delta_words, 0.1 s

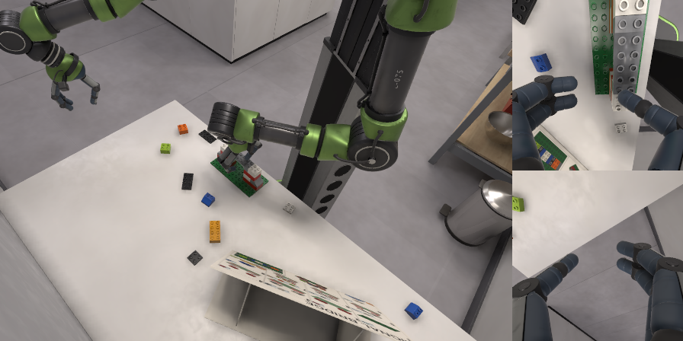R -448 665 711, 1 100 1, -94 1 -35, 46, tips 0 -33 146, 12 31 146, -12 31 146. L 29 761 594, -4 100 1, 78 2 62, 43, tips 0 31 129, 12 -30 130, -12 -30 131. Base. Camera 1629, 9 80 60, 99 -11 0

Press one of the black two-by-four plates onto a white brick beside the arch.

R left 1 down 1 tipaway 0t500500499i500500500m500500500 L left 72 down 10 away 3 cw 11 tipleft 3 open 1t500500500i500500500m500500500 B500500500
